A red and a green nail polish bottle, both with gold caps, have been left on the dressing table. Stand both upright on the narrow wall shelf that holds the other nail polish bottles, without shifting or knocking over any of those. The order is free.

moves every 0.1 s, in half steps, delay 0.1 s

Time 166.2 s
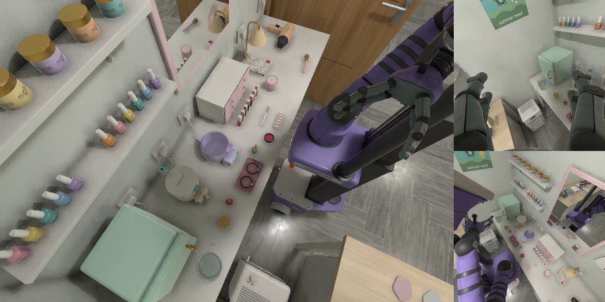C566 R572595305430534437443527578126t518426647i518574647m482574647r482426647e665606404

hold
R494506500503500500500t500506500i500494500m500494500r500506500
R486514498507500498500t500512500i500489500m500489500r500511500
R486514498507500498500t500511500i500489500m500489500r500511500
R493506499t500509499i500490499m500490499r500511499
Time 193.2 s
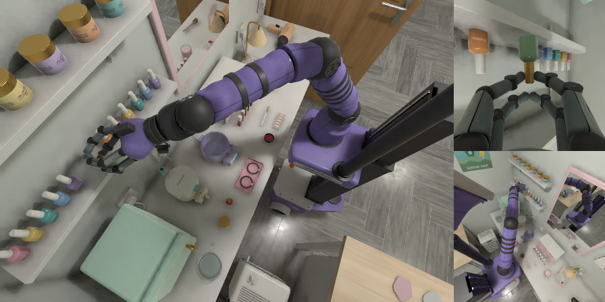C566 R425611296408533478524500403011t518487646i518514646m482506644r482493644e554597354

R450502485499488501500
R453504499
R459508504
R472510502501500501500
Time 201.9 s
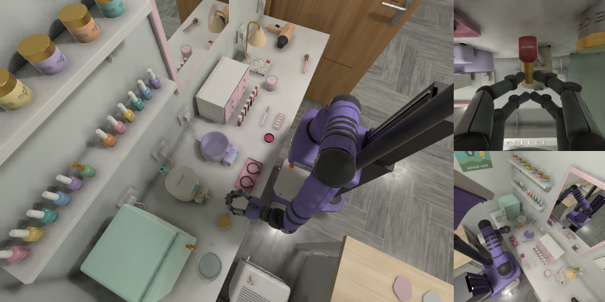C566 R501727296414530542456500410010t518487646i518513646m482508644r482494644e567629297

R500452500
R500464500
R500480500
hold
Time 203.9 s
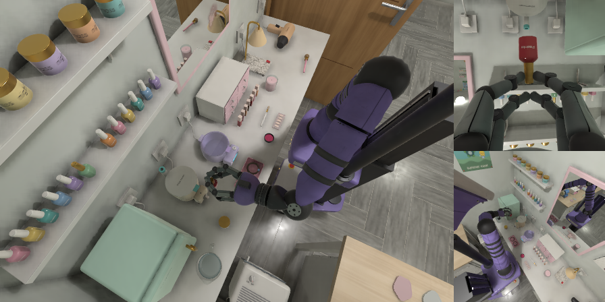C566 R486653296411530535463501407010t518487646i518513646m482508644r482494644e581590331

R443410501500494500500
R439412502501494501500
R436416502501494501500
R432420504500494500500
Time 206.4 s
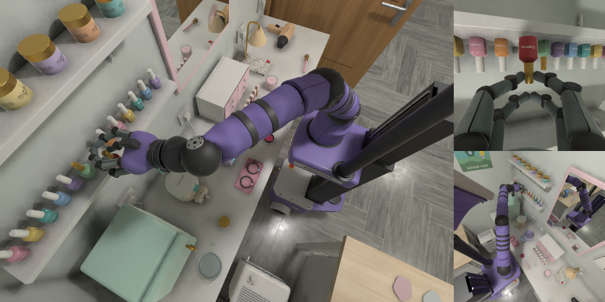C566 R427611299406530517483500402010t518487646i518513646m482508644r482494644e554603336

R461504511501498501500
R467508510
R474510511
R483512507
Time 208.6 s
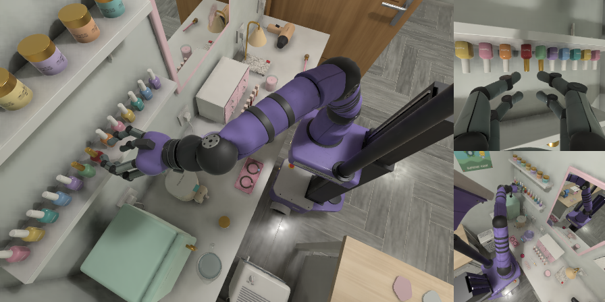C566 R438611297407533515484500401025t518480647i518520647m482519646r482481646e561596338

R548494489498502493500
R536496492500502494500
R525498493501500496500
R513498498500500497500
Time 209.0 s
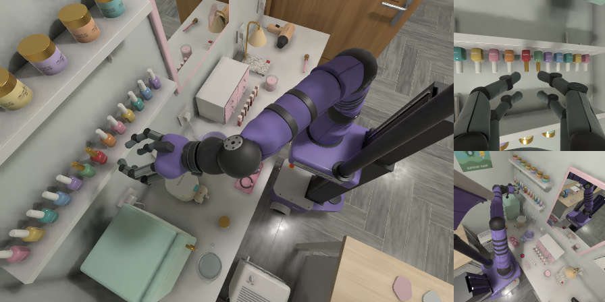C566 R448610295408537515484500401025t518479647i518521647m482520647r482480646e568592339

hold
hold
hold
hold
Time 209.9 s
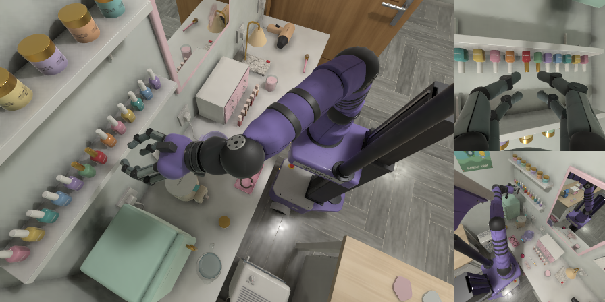C566 R449610295409538515484500401025t518479647i518521647m482520647r482480646e569592340

done
